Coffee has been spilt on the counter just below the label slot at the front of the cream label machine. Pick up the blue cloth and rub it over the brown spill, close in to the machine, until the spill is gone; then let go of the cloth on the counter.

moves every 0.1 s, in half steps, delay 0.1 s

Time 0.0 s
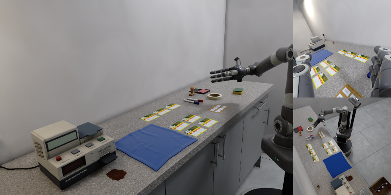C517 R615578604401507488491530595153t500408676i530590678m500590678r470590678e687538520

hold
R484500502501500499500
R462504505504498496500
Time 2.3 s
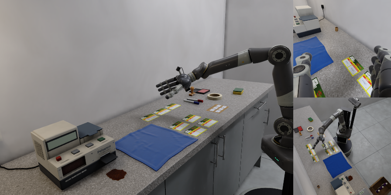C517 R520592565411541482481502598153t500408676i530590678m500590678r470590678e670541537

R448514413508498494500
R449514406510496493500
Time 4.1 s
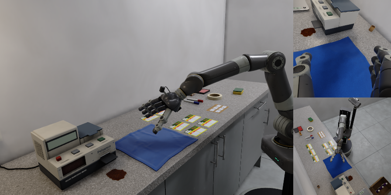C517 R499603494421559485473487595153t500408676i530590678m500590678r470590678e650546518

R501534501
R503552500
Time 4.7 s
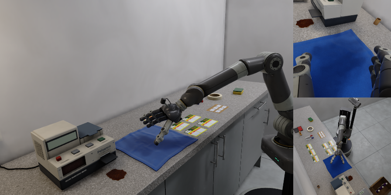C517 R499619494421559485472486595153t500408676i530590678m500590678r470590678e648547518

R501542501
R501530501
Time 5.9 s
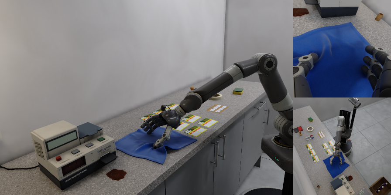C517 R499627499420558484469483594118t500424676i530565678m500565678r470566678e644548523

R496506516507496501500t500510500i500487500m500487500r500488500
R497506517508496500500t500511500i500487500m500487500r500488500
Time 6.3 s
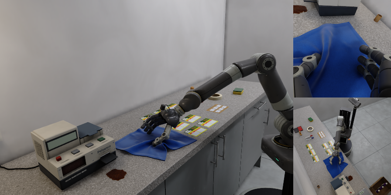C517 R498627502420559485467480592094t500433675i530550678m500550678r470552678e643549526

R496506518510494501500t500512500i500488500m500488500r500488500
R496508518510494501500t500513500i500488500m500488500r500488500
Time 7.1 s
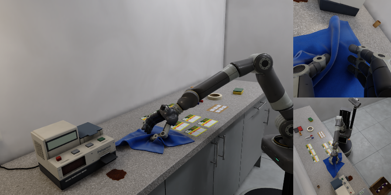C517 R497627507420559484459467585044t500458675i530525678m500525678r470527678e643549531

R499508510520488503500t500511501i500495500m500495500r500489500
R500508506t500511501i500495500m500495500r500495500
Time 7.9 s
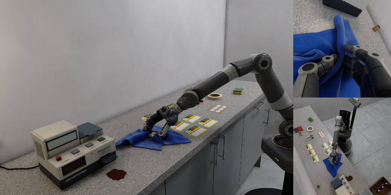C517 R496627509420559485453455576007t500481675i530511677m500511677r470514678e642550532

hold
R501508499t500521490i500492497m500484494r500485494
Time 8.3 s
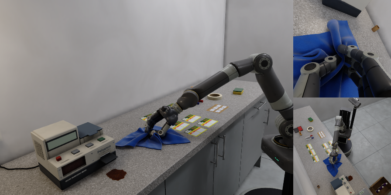C517 R496627510420558486453455576002t500488673i530497672m500513678r470506676e643550532

Rt500519490i500498499r500488495
Rm500480492
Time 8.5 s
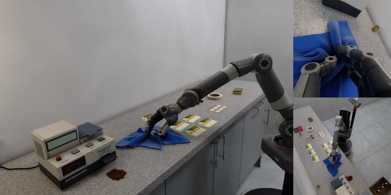C517 R496626510420558486453455576002t500488673i530496672m500513679r470505676e643550532

hold
Ri500498500r500488495
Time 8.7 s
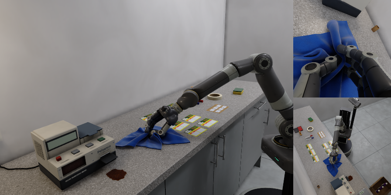C517 R496626510420558486453455576002t500489673i530496672m500513679r470505676e643550532

hold
R501502496m500479492
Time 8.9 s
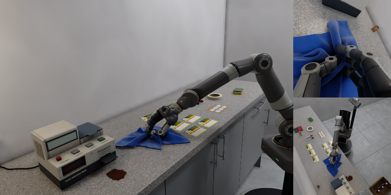C517 R496626510420558486453455576002t500489673i530495672m500513679r470505676e643550532

R500486494
R500464492t500519490e510496504
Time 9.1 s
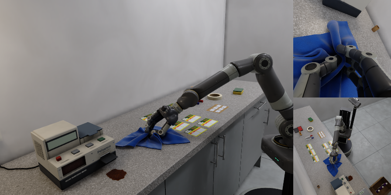C517 R497626509420559486453455576002t500489673i530494672m500513679r470501675e643549532

R500442489t500517492m500480493r500494498
R500426480t500512495i500503501m500483494r500497499
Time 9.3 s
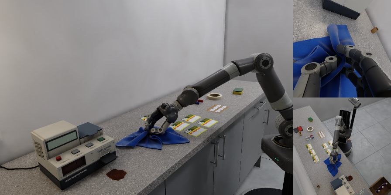C517 R496623508420559485453456576001t500489673i530494672m500513679r470500674e644549532

R497416463t500507498i500505503m500486496r500500501
R496416449497500500500t500506498i500505503
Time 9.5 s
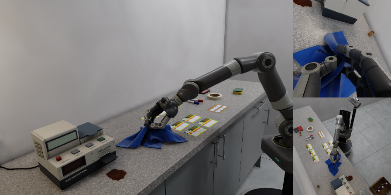C517 R496613505421559485453456576002t500488673i530495673m500513680r470500675e646548530

R499424438
R499436426496498501500t500508497i500501501m500486495r500499500
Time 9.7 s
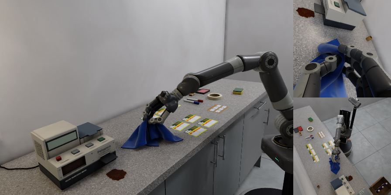C517 R496603499420559485453457577002t500488674i530499675m500513680r470500676e647547527

R496442418494496503500t500510496i500499500m500485494r500498499
R495450417494496503500t500508497i500499500m500486495
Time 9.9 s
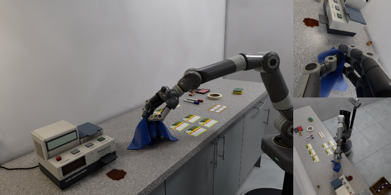C517 R496597491420558483453458577002t500487674i530499675m500513680r470500676e647547524

R494458411493498502500m500485495
R493468407493498502500
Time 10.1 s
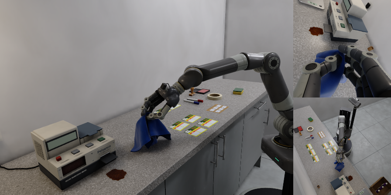C517 R495591481420557480452459578002t500487674i530499675m500513680r470500676e646547521

R489478405494496503500t500509496
R477490408494496503500
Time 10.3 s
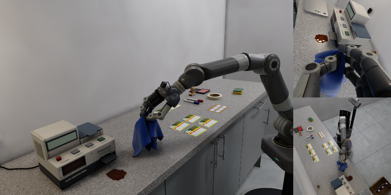C517 R494588471420556478451461578002t500487674i530498675m500512681r470500676e644548518

R462502413494498503500
R448514419494498503500t500511495i500499500m500485494r500497499
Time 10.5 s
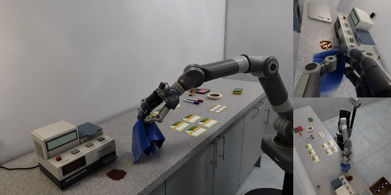C517 R492587463420555477451462578002t500487674i530498675m500512681r470500676e640551514

R437520427494498503500t500514494i500497499m500483493r500496499
R431526436496498501500t500516492i500496498m500482492r500495498
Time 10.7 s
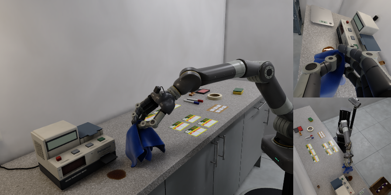C517 R485589452420554475450464579002t500487674i530498675m500512681r470499676e633556509

R427530440496498501500t500519491i500495498m500480492r500493497
R433530451t500521489i500495497m500478491r500492496
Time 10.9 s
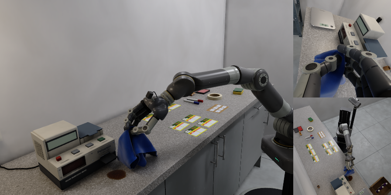C517 R477592445420554474450465579002t500487674i530496674m500512681r470499676e625563504

R447528465497498503500t500524487i500495497m500477490r500491495
R470516479
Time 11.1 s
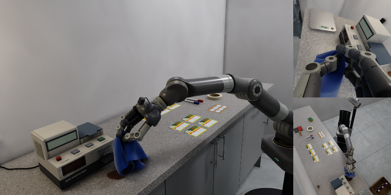C517 R470596440421554473449465579001t500488674i530493673m500512681r470498675e616573499

R487506493t500521489i500499500m500478490r500493496
Rt500516492i500503502m500480492r500496498
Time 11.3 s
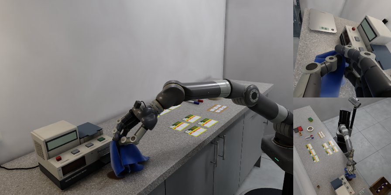C517 R468597438420554472449466579001t500488674i530491671m500512681r470497675e612579496

Rt500510496i500506504m500483494r500499500
Rt500509496i500506503m500484494
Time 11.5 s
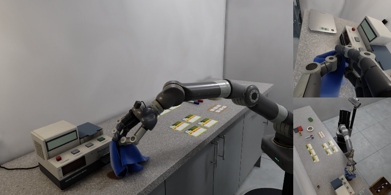C517 R468597438420553472449465579001t500488674i530492672m500513681r470498675e612580496

Rr500499500
hold
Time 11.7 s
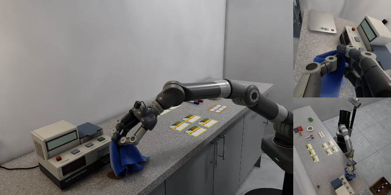C517 R468598438420553472449465579002t500488675i530496675m500513681r470498676e612580496

R501500501
R507516498500502500500
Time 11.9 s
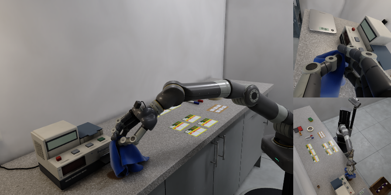C517 R468598438420553472449465579002t500488675i530497675m500513681r470498676e612579496

R518534495500504497500
R527556490501504496500
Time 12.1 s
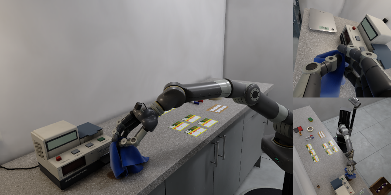C517 R469600438420553473450466580002t500488675i530497675m500513681r470498676e613578496

R532572484503504494500e525472497
R534580477501504496500e521478490
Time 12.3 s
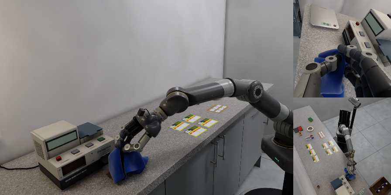C517 R472607436420555474451466580002t500488675i530497675m500513681r470498676e616575496

R529576473
R514562469
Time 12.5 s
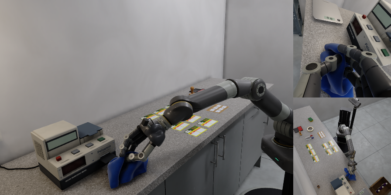C517 R476616434421556475451466581002t500488675i530497675m500513681r470498676e618572495

R491542469
R468524467
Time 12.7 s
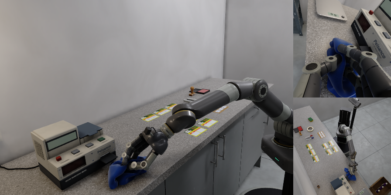C517 R476621430421556475451466581002t500488675i530497675m500513681r470498676e619572493

R453510463t500511495i500499500m500483494r500498499
R452506472t500515493i500497499m500481492r500496498
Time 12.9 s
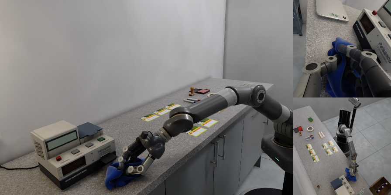C517 R472623426421556476451466581002t500488675i530497675m500513681r470498676e616578490

R456506494t500517491i500496498m500480491r500495497
R473504522t500520490i500495498m500478491r500493497
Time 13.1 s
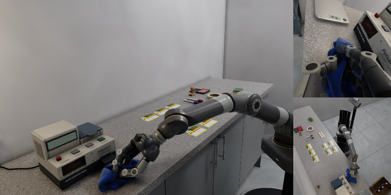C517 R467623424421556476451466581002t500488675i530496675m500512681r470498675e610587487

R492506543t500523488i500495497m500477490r500492496
R516502555t500524487i500495497m500476489r500492496
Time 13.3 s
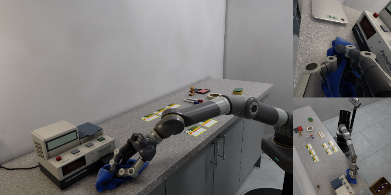C517 R465623427421556476451466581001t500488674i530493673m500512681r470497675e608591487

R536504560i500497498
R550502552
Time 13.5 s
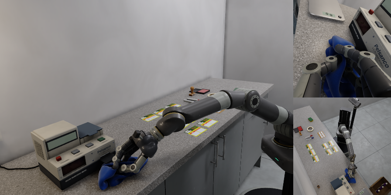C517 R468623433421556475451466581001t500489674i530490672m500513681r470497675e610584491

R556502540
R548504516
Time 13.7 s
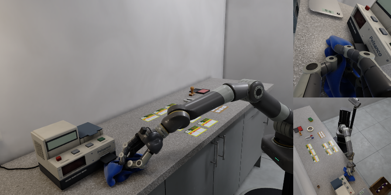C517 R474623438420555475452466581001t500489674i530490671m500513681r470497675e616574495

R534504491
R512504467m500475489
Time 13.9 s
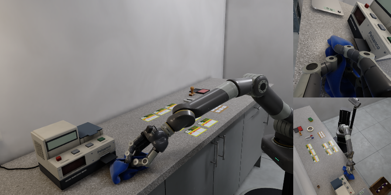C517 R478623439420555475452466581001t500489674i530490671m500513681r470497675e621568497

R488502449
R467502440
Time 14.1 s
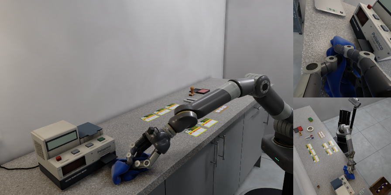C517 R479623435421556475451466581001t500489674i530490671m500513681r470497675e622568495

R450504443
R446502456r500492496
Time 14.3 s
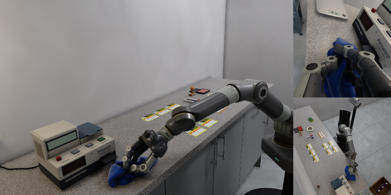C517 R475623428421556476451466581001t500489674i530490671m500513681r470497675e619574491

R447502477
R459502502
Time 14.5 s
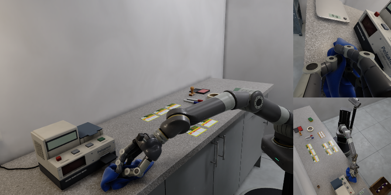C517 R469623424421557476451466580001t500489674i530490671m500513681r470497675e613583487

R478504529
R499502547
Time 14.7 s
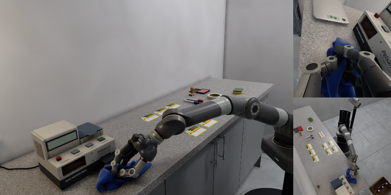C517 R466623425421556476451466581001t500489674i530490671m500513681r470496675e609591486

R522500555
R538502556
